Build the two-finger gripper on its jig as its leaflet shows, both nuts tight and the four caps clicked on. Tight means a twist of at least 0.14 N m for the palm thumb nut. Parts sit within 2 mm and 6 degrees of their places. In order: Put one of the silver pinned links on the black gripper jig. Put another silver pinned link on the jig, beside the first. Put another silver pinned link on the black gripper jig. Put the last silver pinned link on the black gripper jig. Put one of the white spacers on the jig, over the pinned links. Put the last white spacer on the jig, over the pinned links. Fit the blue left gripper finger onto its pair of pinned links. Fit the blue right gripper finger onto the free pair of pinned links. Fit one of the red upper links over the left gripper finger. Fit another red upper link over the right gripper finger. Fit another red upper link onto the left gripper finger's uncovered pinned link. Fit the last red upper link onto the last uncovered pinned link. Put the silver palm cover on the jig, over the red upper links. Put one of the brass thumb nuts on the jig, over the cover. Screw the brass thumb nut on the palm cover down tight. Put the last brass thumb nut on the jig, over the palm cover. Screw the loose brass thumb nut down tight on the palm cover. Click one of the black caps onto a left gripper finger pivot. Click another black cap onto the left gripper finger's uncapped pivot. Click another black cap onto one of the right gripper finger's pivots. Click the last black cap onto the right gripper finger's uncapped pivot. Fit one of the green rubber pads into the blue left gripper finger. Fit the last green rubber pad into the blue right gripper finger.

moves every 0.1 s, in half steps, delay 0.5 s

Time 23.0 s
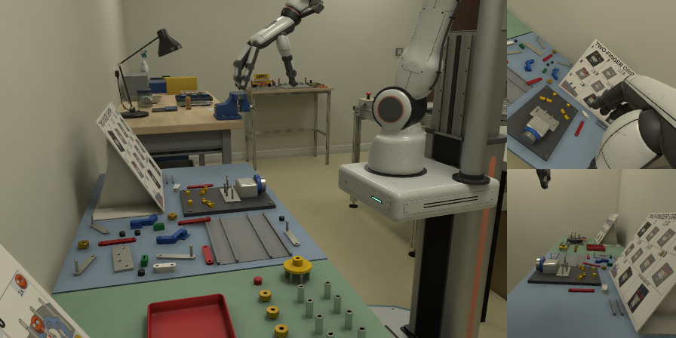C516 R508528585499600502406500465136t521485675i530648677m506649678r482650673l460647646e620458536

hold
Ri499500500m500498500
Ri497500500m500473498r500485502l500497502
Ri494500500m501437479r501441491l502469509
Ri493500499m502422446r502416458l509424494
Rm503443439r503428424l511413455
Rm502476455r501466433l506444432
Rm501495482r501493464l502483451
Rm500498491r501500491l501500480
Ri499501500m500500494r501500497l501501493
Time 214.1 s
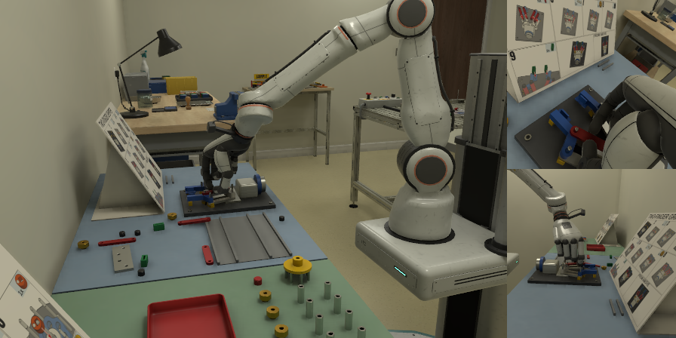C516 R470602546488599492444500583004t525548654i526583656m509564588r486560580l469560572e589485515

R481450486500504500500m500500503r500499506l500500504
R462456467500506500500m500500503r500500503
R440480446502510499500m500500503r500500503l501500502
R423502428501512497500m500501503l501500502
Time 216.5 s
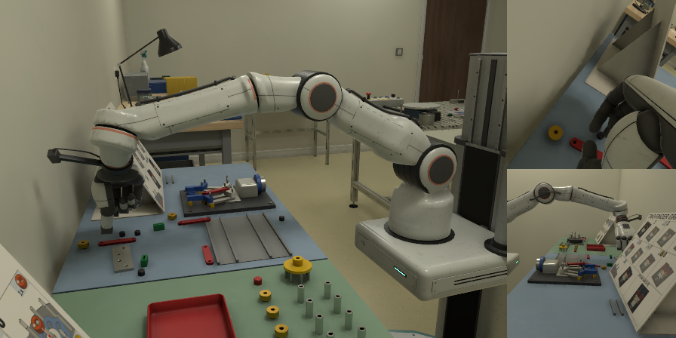C516 R416603483491600498470500595005t524548654i525586656m509562605r486557594l470555584e534526488

R500498504
hold
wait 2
R503510501t500497500i499503500
R504524502500498500500
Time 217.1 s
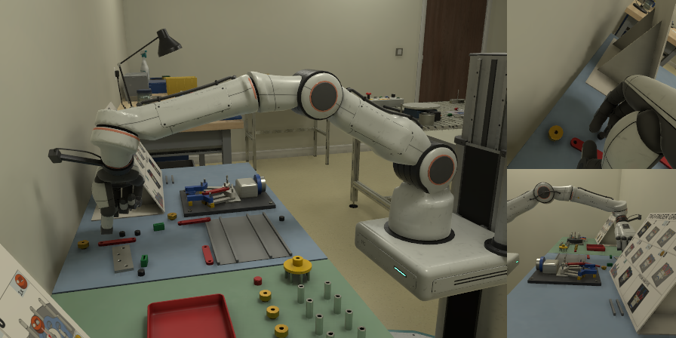C516 R416603483491600497470500595005t524548654i525586656m509562605r486557594l470555584e534526488

R504534502
R502534503498498501500
R504526502
R503514501
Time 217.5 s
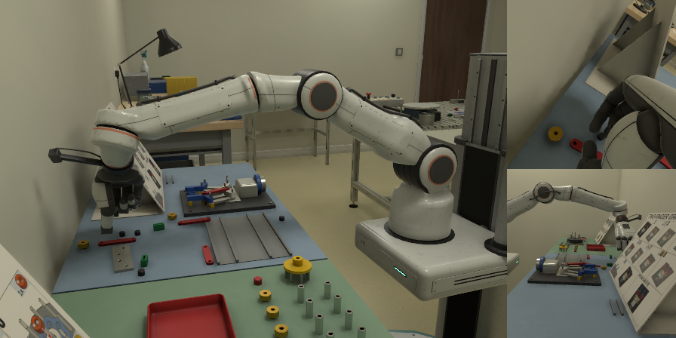C516 R415603484490600497470500595005t524548654i525586656m509562605r486557594l470555584e534526488

hold
hold
hold
Rt500506500i501495500
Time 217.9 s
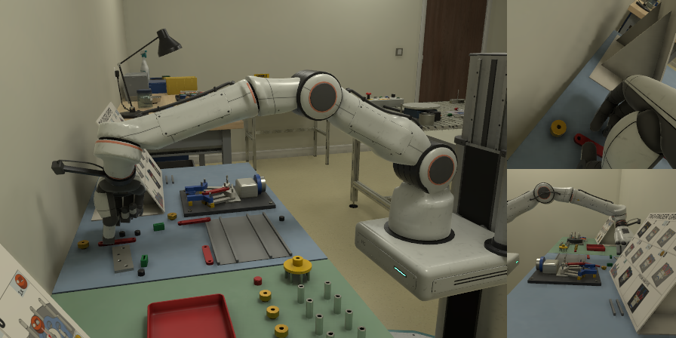C516 R416610484491600497469500595009t524545654i525589657m509562605r486557594l470555584e534526488

R501498502
Ri501495500
Rt500503500i500495500
Ri500495500
Rt500498500i500498500
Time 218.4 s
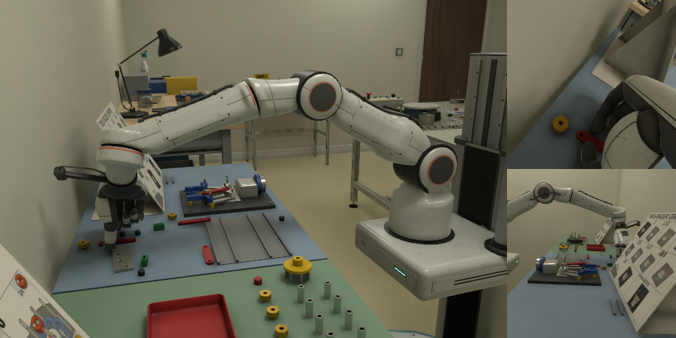C516 R416612484490599497468500595009t524545654i525589657m509562605r486557594l470555584e534526488

R501496502t500501498i500497498m500500499r500500499l501500499
R501490502t501505497i501495497m500500495r500500496l501501497
R503482501t501510496i502491495l501501496
R503478501i502491496m500500495r500500496l501501496
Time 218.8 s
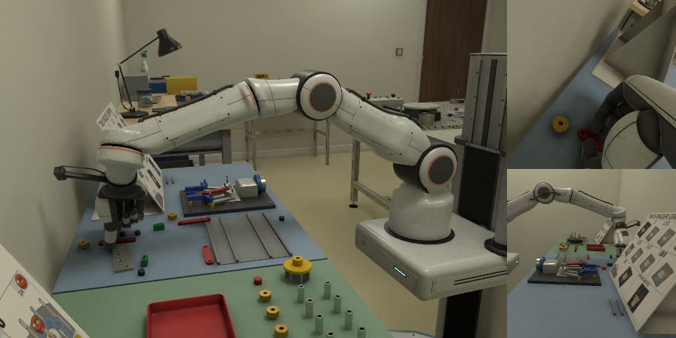C516 R416612484490599497468500595001t524550655i526583657m509562605r486557594l470555584e534526489

R503482501m500500496r500500496l501501496
Rt501509496m500500496r500500496
Rm500500496r500501496l500501497
R501498502m500500496r500501496l500501497
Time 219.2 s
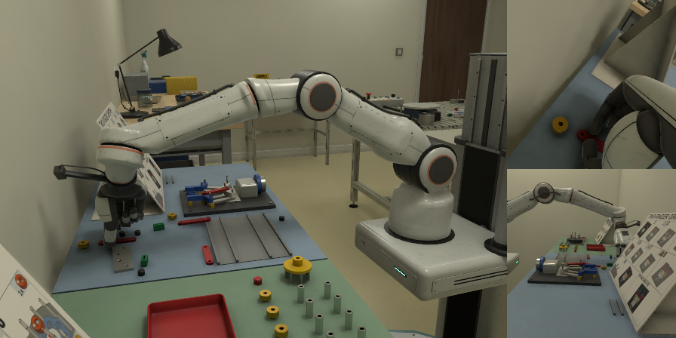C516 R416610484490599497468500595001t524550654i526581656m509562602r486557592l470556582e534526489

Rm500500496r500501496l500501497
R506490506m500500496r499501496l500501497
R513476513500502500500m500501496r499501497l500501497
R530468533502504499500
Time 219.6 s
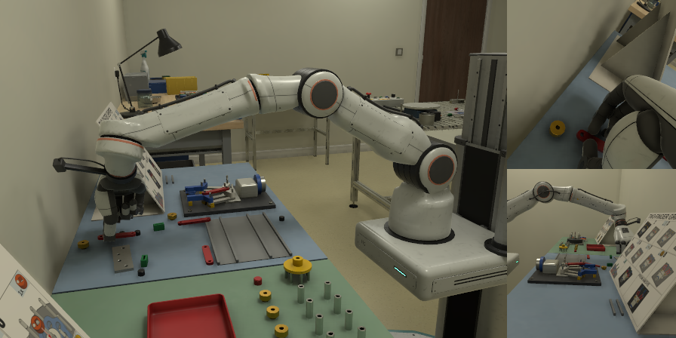C516 R416608484490599497468500595000t524550655i526581657m509562597r486557587l470557578e534525489

R554470558502506499500m500501498r500502498
R572478575499510498500
R582482583499512498500
R583486589501512497500
